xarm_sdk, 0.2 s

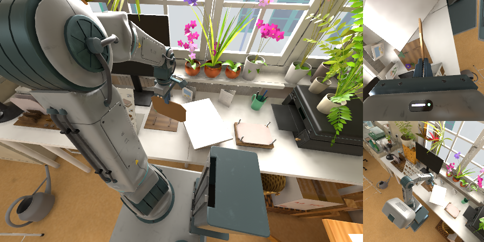R 84 -390 300, 1 -8 -100, 28 96 -7, 3. Base. Head -80 53. Camera -64 77 775, 10 -60 -79, -99 -17 0
arm.set_servo_cartesian([83.9, -390.1, 300.3, -175.8, 1.7, 164.0])
arm.set_gripper_position(23)
base.move(0.0, 0.0, 0.0)
head.move(-80.2, 52.7)

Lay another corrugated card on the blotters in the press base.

arm.set_servo_cartesian([16.9, -406.9, 301.1, -173.0, 4.7, 148.6])
arm.set_gripper_position(2)
base.move(0.1, 0.0, 0.0)
